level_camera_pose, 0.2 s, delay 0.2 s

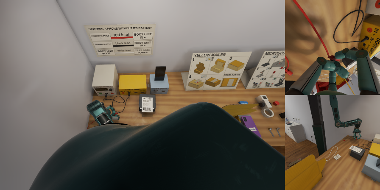R -187 791 266, 42 84 34, 66 -54 53, 22, tips 0 28 103, 13 8 136, -12 7 138. Base. Head -42 62. Camera 861, 0 88 47, 100 0 0
R453698316542584534566446553022t500500500i500500500m500500500 B500500500 E500500

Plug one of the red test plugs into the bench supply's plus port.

R450696327530584545547446570007i491495493m510495492 E501500
